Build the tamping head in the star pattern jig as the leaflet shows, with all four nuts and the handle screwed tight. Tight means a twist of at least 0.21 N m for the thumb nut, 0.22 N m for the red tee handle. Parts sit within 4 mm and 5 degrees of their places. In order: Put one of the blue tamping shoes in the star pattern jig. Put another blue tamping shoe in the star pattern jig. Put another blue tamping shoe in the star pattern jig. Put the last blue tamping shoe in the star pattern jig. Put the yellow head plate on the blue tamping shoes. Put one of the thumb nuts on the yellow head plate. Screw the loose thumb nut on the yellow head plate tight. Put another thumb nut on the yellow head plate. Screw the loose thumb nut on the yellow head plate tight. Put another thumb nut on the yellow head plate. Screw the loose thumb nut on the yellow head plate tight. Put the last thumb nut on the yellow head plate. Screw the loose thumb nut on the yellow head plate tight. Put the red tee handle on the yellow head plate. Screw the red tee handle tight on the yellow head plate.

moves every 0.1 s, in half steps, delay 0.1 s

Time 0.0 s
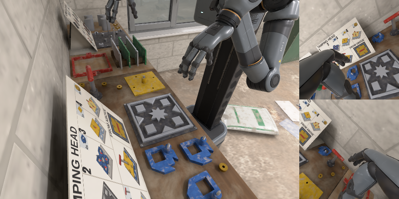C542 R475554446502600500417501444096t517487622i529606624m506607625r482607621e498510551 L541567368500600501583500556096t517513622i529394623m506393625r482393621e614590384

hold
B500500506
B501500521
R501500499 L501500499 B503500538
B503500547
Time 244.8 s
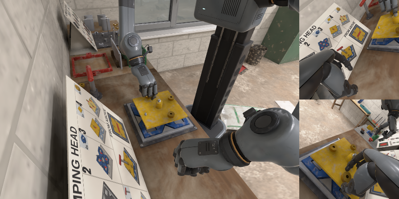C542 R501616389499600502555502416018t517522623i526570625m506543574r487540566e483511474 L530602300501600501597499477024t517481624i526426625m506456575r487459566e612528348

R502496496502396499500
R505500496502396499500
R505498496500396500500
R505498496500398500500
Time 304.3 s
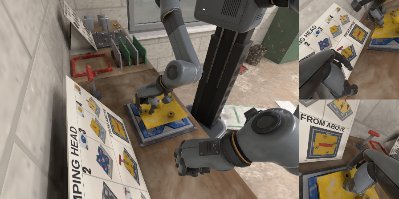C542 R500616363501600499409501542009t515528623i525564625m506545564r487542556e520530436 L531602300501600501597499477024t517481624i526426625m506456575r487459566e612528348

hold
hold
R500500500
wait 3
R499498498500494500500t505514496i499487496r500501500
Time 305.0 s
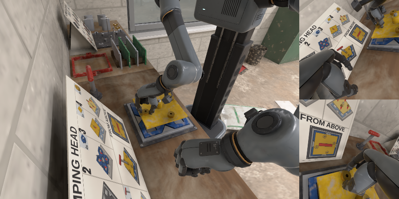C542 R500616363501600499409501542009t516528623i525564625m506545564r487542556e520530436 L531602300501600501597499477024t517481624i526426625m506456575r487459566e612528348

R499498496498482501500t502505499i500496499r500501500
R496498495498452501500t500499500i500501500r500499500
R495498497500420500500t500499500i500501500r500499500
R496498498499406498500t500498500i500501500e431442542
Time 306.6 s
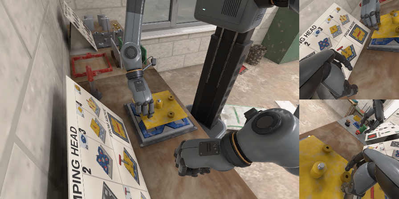C542 R499616363500600501545501411018t516522624i526570625m506544575r487540566e497512452 L531602300501600501597499477024t517481624i526426625m506456575r487459566e612528348

R498502504502432499500
R501502502502440499500
R503500500500462500500
R504498499
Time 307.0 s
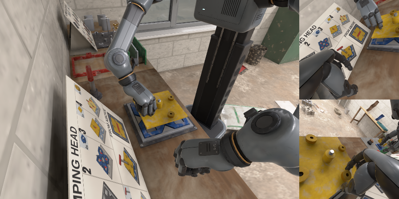C542 R498616363499600502583501444018t516522624i526570625m506544575r487540567e504528446 L531602300501600501597499477024t517481624i526426625m506456575r487459566e612528348

hold
hold
R500500500500504500500t501503500i500497500
R500500500500510500500t500506500i499494500e486494508
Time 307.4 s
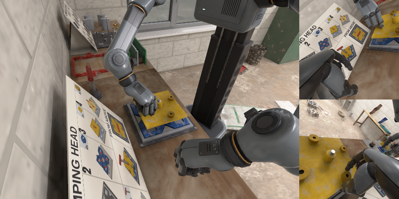C542 R498616363499600501584501445018t516522624i526570625m506544575r487540567e505530446 L531602300501600501597499477024t517481624i526426625m506456575r487459566e612528348

R498500501500518500500e476484519
R498500501500530500500t500505500i500494500
R498498501500556500500t501502499i500496499
R498498501500578500500t502509497i499489496m500500498r500500498
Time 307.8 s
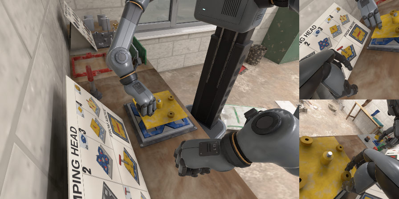C542 R498616363500600502575501434012t516526624i525566626m506544575r487540567e501526449 L531602300501600501597499477024t517481624i526426625m506456575r487459566e612528348

R498498501500590500500t503516495i499483494m500500497r500500497
R498498504500600500500t503519495i499482494
R500498503498606501500m500500497r500500497
R501496502498606501500m500500497r500500497
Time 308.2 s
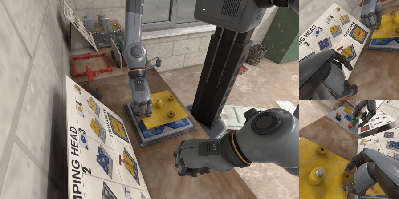C542 R499616363502600502508502400010t515527623i525564625m506544572r487540564e495513455 L531602300501600501597499477024t517481624i526426625m506456575r487459566e612528348

R501496502498606501500m500500497e523480477
R501498502498606501500m500500497r500500497e507520489
R501498504501606502500
R502500503503608500500t506519495m500500497r500500497
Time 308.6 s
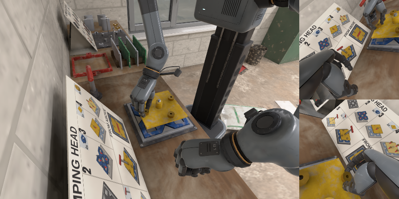C542 R500616363502600499433501426010t514527623i525563625m506544568r487540561e498509452 L531602300501600501597499477024t517481624i526426625m506456575r487459566e612528348

R504500502503608500500
R503498500501606502500m500500497r500501498e560544450
R504498499501602502500
R505498496501598502500
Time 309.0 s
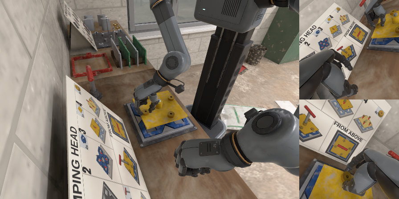C542 R500616363502600498400502497010t515527623i525563625m506544565r487541558e507518442 L531602300501600501597499477024t517481624i526426625m506456575r487459566e612528348

R506498498501580502500m500501498r500501499
R504498499500542500500
R502500499500512500500
hold
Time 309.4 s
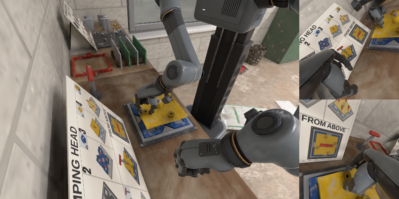C542 R500616363501600499409501542010t515528623i525564625m506545563r487542557e520529436 L531602300501600501597499477024t517481624i526426625m506456575r487459566e612528348

hold
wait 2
R500498497
hold
hold
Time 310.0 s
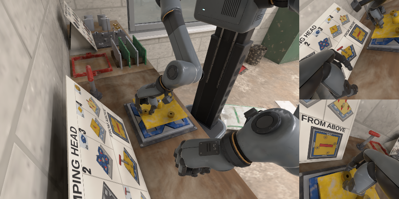C542 R500616363501600499409501542010t515528623i525564625m506545563r487542557e520529436 L531602300501600501597499477024t517481624i526426625m506456575r487459566e612528348

R502498499500494500500t504511497i499489496r500501500
R500498497500484500500t501502500i500498500r500501500
R499498496499452498500t500499500i500501500r500499500
R498498497499420498500t499498500i500501500r500499500
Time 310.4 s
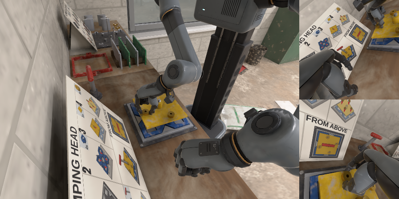C542 R500616362501600499405501532011t515527623i525565625m506545563r486543557e519528436 L531602300501600501597499477024t517481624i526426625m506456575r487459566e612528348

R496500501500406500500t500498500i500501500
R497502502499404498500t500497500i500502500e438448544
R498500501499404498500t501495500i501505500m500499503r500499503
R497500500499404498500m500498507r500499505e450466547
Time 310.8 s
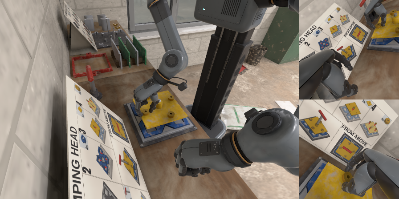C542 R500616363501600500407501462016t515524624i525567625m506545563r487541557e505517444 L531602300501600501597499477024t517481624i526426625m506456575r487459566e612528348

R497502500499404498500t501498500i500503500m500499508r500499507
R497502500499404498500t501501500m500499507r500499506
R497504500502404499500m500500505r500500505e475492533
R496500498499404498500
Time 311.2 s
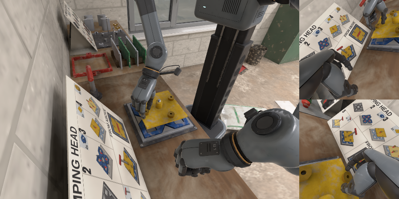C542 R500616363501600501456501410019t516521624i526571625m506543572r487540564e495512454 L531602300501600501597499477024t517481624i526426625m506456575r487459566e611528348

R499498496499402498500m500501502
R498498497499404498500
R499498496499404498500e525522470
R501498494499406498500e519556475
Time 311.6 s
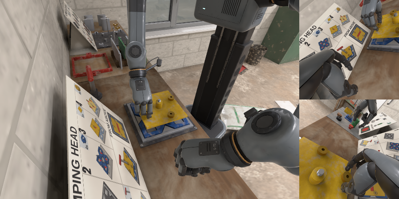C542 R499616363500600501529501404018t517522624i526571625m506544574r487540566e496511454 L531602300501600501597499477024t517481624i526426625m506456575r487459566e612528348

R500500497502420499500
R497500500502436499500
R500502500502442499500
R502500499500460500500
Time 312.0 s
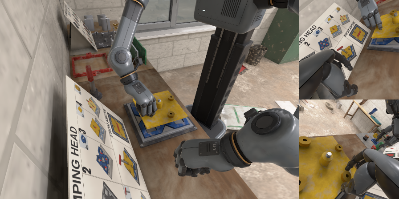C542 R498616363500600501576501435018t517522624i526571625m506544575r487540566e501523448 L531602300501600501597499477024t517481624i526426625m506456575r487459566e613529348

R503498498500484500500
hold
hold
hold
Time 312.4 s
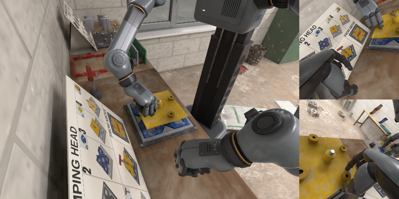C542 R498616363499600502584501446018t517522624i526571625m506544575r487540566e505531446 L531602300501600501597499477024t517481624i526426625m506456575r487459566e612529348

hold
R502500499500504500500t500504500i499494499
R500500500500510500500t500509500i499493499
R498500501500520500500t500505500e477480516
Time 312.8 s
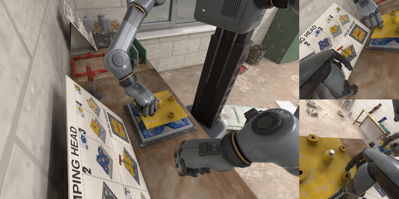C542 R498616362499600502583501444016t517524624i525568625m506544575r487540566e505530446 L531602300501600501597499477024t517481624i526426625m506456575r487459566e612529348

R498500501500532500500t500499500i499496500
R500502503500560500500t501505499i499495499e452456543
R500500503500588500500t502513496i499488496m500500497r500500497
R498496501497600500500t502519495i499484494
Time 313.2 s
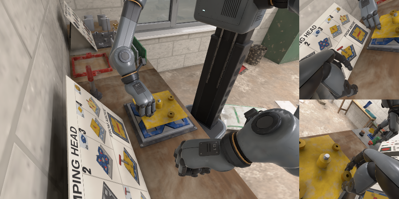C542 R498617363500600503565502424012t516525624i525565625m506544575r487540566e498523451 L531602300501600501597499477024t517481624i526426625m506456575r487459566e612529348

R501496502497604500500m500500497r500500497
R501494502500606500500t504519495i499484495m500500497r500500497
R500494500500608500500m500500497r500500497e541440462
R500494500498608501500t506518495m500500497e532478467
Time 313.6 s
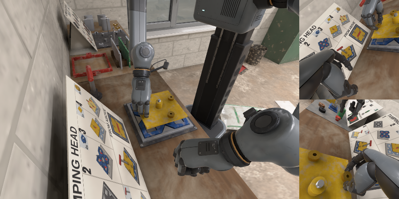C542 R499617363503600501482501402009t513527623i525562624m506544570r487540562e496509454 L530602300501600501597499477024t517481624i526426625m506456575r487459566e612529348

R501496502500606503500m500500497r500500497e515518480
R502496503502608503500e517542476
R504496502503608500500t507520494i499486494m500500497r500501497
R504498499501606502500
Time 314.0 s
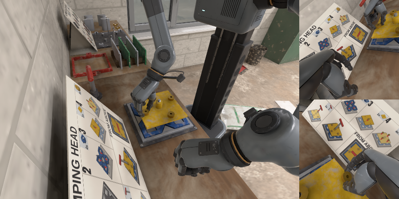C542 R500617363502600499422501438009t513527623i525562625m506544567r487540559e501511449 L531602300501600501597499477024t517481624i526426625m506456575r487459566e612529348

R506496498501606502500t507519495m500500497e565548446
R506496498501602502500m500501498r500501499
R506496495501596502500
R505496496500568500500
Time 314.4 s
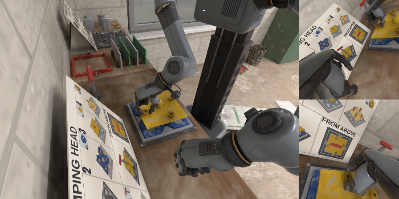C542 R500617363501600499402501521009t514528623i525563624m506545564r487542557e513522439 L531602300501600501597499477024t517481624i526426625m506456575r487459566e613529348

R503496498500532500500
Rt507516495i498482493r500501499
hold
R500500500500500500500
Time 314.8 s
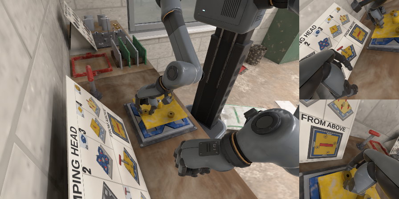C542 R500617362501600499410501543009t515529623i525564625m506545564r486543556e521530436 L531602300501600501597499477024t517481624i526426625m506456575r487459566e612529348

hold
R502498499
hold
hold
R500496497500494500500t503510498i499491497
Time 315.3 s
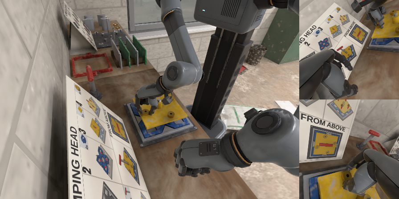C542 R500617363501600499410501543009t516528623i525564624m506545564r486543556e521530436 L531602300501600501597499477024t517481624i526426625m506456575r487459566e612529348

R502496496498482501500t500501500i500499500
R499496496497450500500t500499500i500501500
R496496495499418498500t500498500i500501500
R497498500500406500500t500498500i500501500e436440538
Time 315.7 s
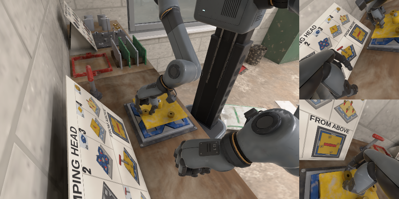C542 R501617362500600499405501532011t515528623i525566625m506545564r486543556e515526438 L531602300501600501597499477024t517481624i526426625m506456575r487459566e612529348

R498500501500404500500t500498500i500502500
R496502501500404497500t500497500e448458544
R497502500500404497500t500497500
R497500500499404498500i500502500m500499504r500498504e456480545
